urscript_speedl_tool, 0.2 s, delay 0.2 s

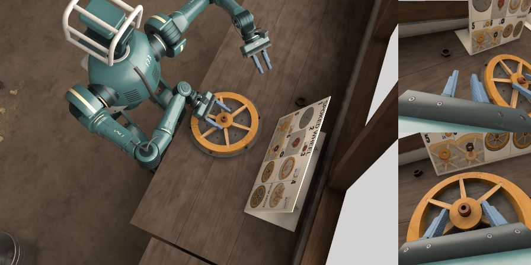R -52 1231 650, 74 59 -33, -41 0 -91, 75. L 127 1144 823, 36 65 -67, -88 0 -48, 28. Base. Camera 2081, -11 90 43, 99 12 0

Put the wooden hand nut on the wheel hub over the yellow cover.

speedl(in_tool([0.000, 0.000, 0.000, 0.00, 0.00, 0.00]), a=5) # right
rq_move(44) # right
speedl(in_tool([0.000, 0.000, 0.000, 0.00, 0.00, 0.00]), a=5) # left
rq_move(190) # left
set_base([0.000, 0.000, 0.00])
